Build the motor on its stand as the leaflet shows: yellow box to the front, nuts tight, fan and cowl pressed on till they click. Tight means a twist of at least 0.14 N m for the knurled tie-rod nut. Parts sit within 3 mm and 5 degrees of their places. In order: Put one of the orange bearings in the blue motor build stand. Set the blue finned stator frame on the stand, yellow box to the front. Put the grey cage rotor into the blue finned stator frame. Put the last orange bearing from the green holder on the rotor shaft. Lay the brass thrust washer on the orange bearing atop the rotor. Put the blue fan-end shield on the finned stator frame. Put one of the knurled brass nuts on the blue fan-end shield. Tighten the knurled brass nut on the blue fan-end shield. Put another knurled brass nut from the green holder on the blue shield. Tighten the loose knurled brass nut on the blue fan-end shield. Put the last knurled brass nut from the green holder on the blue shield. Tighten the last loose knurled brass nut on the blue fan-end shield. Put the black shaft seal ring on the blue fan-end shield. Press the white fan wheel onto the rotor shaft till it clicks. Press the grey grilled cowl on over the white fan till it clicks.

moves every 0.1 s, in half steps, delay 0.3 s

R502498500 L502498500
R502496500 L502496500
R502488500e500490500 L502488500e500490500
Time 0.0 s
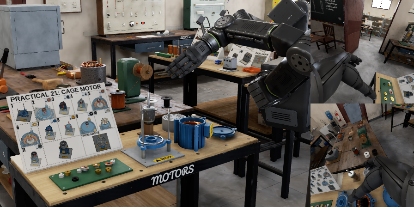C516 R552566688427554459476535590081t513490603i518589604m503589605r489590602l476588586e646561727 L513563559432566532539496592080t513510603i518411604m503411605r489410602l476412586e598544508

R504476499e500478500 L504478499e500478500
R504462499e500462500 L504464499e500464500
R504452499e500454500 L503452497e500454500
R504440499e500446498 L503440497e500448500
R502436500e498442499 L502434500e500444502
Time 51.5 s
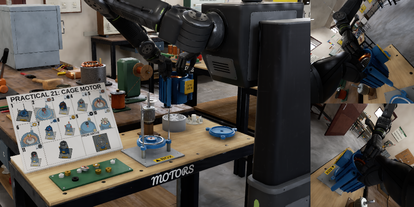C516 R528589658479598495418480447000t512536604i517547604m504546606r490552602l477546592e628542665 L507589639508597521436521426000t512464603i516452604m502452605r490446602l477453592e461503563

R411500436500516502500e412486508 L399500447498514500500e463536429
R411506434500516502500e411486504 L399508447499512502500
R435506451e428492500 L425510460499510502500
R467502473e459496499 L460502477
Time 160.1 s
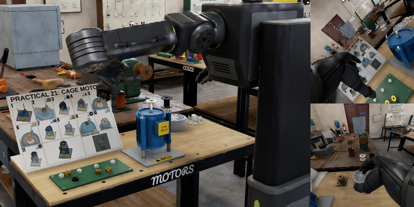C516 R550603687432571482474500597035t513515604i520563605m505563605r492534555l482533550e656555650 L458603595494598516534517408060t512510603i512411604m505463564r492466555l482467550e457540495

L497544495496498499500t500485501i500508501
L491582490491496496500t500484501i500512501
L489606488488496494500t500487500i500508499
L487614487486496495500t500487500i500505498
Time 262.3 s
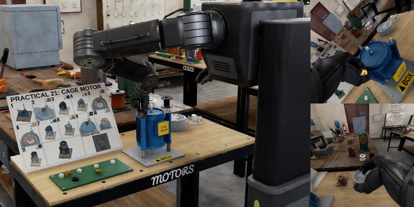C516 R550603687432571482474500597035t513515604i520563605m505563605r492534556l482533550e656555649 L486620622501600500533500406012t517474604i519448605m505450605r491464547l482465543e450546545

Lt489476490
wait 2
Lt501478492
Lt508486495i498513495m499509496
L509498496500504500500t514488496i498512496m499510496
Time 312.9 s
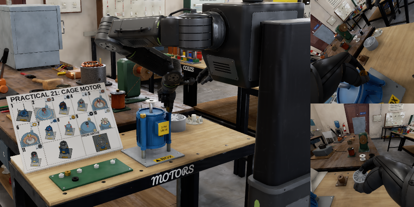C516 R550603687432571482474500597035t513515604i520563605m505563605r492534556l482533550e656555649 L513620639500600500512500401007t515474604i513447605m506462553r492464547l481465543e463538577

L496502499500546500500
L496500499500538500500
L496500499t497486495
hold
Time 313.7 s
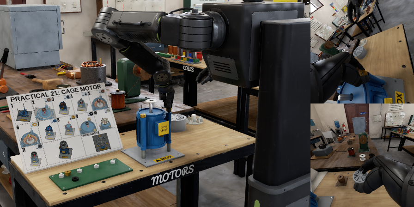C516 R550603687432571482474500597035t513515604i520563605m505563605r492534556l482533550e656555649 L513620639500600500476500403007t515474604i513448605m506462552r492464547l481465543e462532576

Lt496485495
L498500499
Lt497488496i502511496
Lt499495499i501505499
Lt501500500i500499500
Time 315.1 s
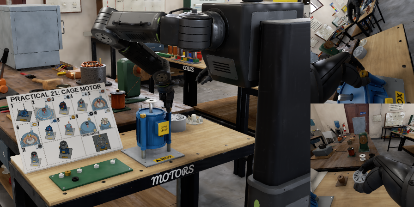C516 R550603687432571482474500597035t513515604i520563605m505563605r492534556l482533550e656555649 L513621639500600500476500403018t514482604i513440605m506463555r492464549l481465544e462532576

Li500499500
Lr500500502l500500501
Ll500500501
hold
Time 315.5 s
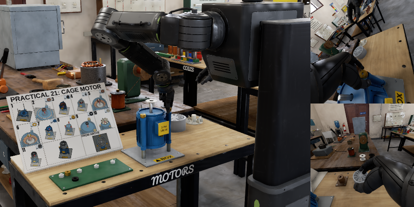C516 R550603687432571482474500597035t513515604i520563605m505563605r492534556l482533550e656555649 L513621639500600500476500403021t513484605i513438605m506464561r492467554l482467549e462532576

hold
L503494487
L505490476
L506490472
L506492472
L502496475
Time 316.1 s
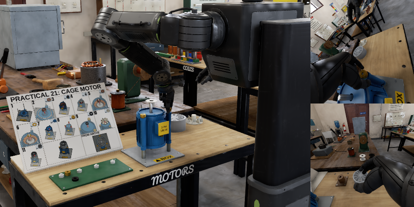C516 R550603687432571482474500597035t513515604i520563605m505563605r492534556l482533550e656555649 L513620639500600500476500403021t513484605i513437605m506464562r492467555l482467550e461532575

L498500476
L493500479i499503500
L489500480i499504500
L486500483i499506500
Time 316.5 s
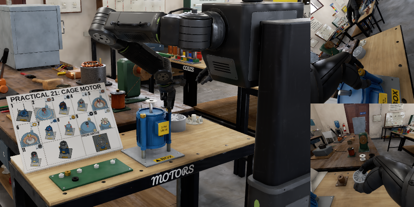C516 R550603687432571482474500597035t513515604i520563605m505563605r492534556l482533550e656555649 L514619635500600500476500403023t513484605i513435605m506464562r492467555l482467550e459533573

L482500486500500500500i499509500
L479500490i499511499
L476502493i499514499
L473502498i498516498
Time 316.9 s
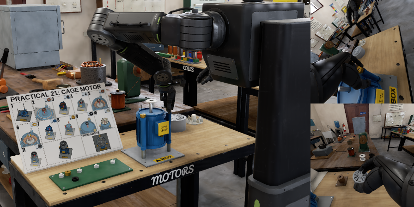C516 R550603687432571482474500597035t513515604i520563605m505563605r492534556l482533550e656555649 L514619632500600500475500403025t513484605i514430606m506464562r492467555l482467550e458533570

L471502500i497517498
L470502505i496519497e494504491
L469502509i495520497e497506495
L470502513i494521496e500506500
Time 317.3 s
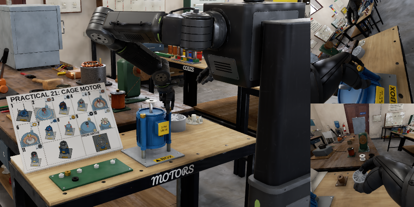C516 R551603687431570482474500597035t513515604i520563605m505563605r492534556l482533550e656555649 L512619632501600500474501404025t513484605i517429606m506464562r492467555l482467550e457532569

L473502517i494521495
L473502518i494521495
L475502518i494521495
L479502515
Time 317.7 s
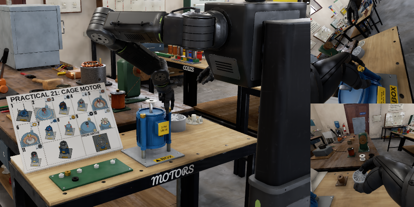C516 R551603687431570482474500597035t513515604i520563605m505563605r492534556l482533550e655556649 L512619633501600500472501404023t513484605i519433606m506464562r492467555l482467550e457533569

L489502507i497524495
L511500495i501519495
L525496494i499509497
L527496494i497500500
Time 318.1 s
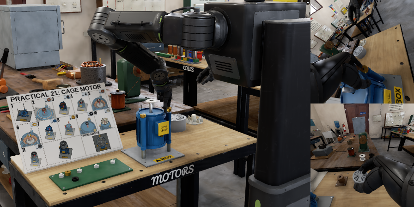C516 R549603687432571481474500596035t513515604i520563605m505563605r492534556l482533550e655555650 L508619637500600500475500403019t513484605i512442604m506464562r492467555l482467550e458533570

L524498497i495493502
L516500496i494488504
L509502494i493483504
L504502489i492479505
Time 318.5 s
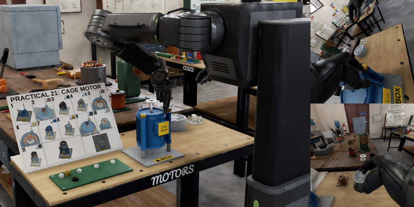C516 R550602686432571482474499597035t513515604i520563605m505563605r492534556l482533550e656555649 L511619635500600500476500403010t513484605i515458600m506464562r492467555l482467550e458534571

L501500485i492477504
L497500486i491475503
L493502489i492476501
L488504493i492478500
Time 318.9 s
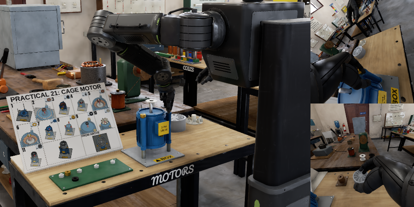C516 R550603686432571482474500597035t513515604i520563605m505563605r492534556l482533550e656555649 L513619634500600500476500403013t513484605i514453602m506464562r492467555l482467550e458535571

L482504494i493479500
L477504497i493480499
L474502502
L471502507i494484498
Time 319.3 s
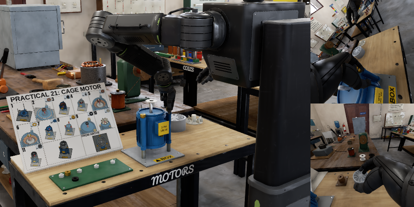C516 R550603686432571482474500597035t513515604i520563605m505563605r492534556l482533550e656555649 L514619631500600500475501403020t513484605i512440605m506464562r492467555l482467550e457535569

L470502511
L469502517i492486499
L470502521i491486499
L479504525i491482499
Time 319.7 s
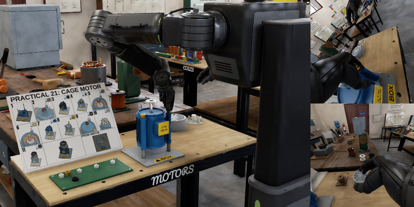C516 R551602686431570482474499597035t513515604i520563605m505563605r492534556l482533550e656555649 L513619630501600500473500404022t513484605i514435605m506464562r492467555l482467550e456534567

L493504524
L507502521i494483498
L511498514i497498499
L512496507i502512501
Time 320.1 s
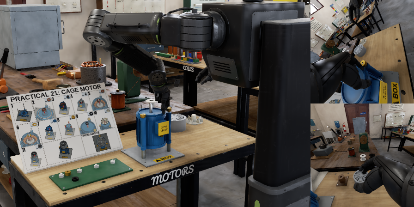C516 R549603686432571482474500596035t513515604i520563605m505563605r492534556l482533550e655555649 L507619633500600501475501403023t513484605i511433606m506464562r492467555l482467550e456534568

L511498504i503515501
L511498504
L513500501i502506500
Li502506500
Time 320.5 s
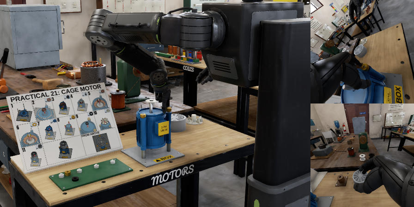C516 R550603687432571482474500597035t513515604i520563605m505563605r492534556l482533550e656555649 L510619636500600500475500403025t513484605i511429606m506464562r492467555l482467550e458534570

Li501506499
Li501506499
hold
Li501506499
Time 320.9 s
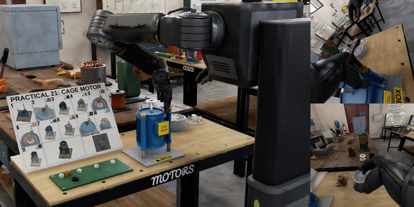C516 R550603687432571482474500597035t513515604i520563605m505563605r492534556l482533550e656555649 L511619637500600500476500403022t513484605i513435606m506464562r492467555l482467550e458534571

Li501507499
L503498493e503496505
L506498488i501507499e500492502
L507498484i501508499e500496500
L508498482
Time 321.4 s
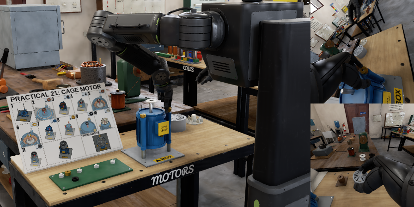C516 R550603687432571482474500597035t513515604i520563605m505563605r492534556l482533550e656555649 L511619637500600500476500403022t513484605i512435605m506464562r492467555l482467550e458534571

L506498482i501510499
L504498481i502512499
L500498482i502514499
L495500481i501515498
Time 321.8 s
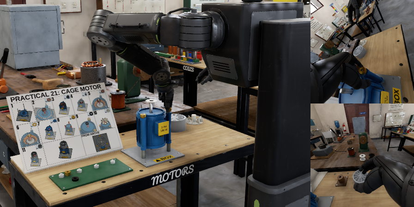C516 R550603687432571482474500597035t513515604i520563605m505563605r492534556l482533550e656555649 L513619635500600500476500403024t513484605i512432605m506464562r492467555l482467550e458534571

L492500483i500517498
L486500485i500517497
L481500488i500517497
L477500491i499517497
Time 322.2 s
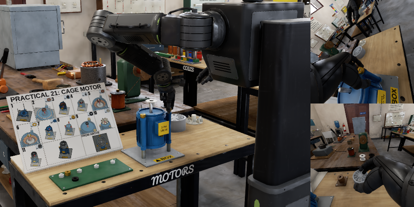C516 R550603687432571482474500597035t513515604i520563605m505563605r492534556l482533550e656555649 L514619633500600500475500403023t513484605i514433606m506464562r492467555l482467550e458534570

L477500497
L484500502i498498500
L491500504i498490502
L495498505i499488502
